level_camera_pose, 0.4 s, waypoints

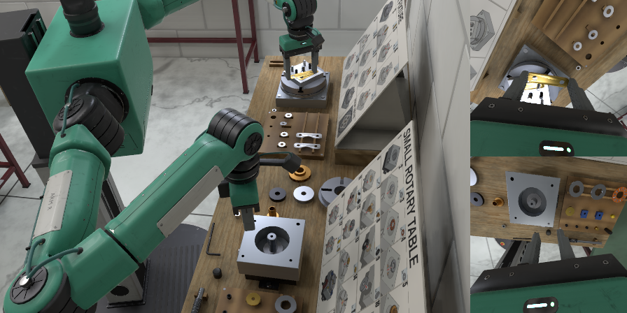R -58 702 600, 0 100 0, 7 0 -100, 30. L 103 776 1202, 0 100 0, -97 0 -26, 70. Base. Camera 906, -8 67 74, 99 12 0
R485676400500600500507500400030 L526694550500600500403500474070 B500500500

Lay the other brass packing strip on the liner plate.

L526693568500600500413500450060
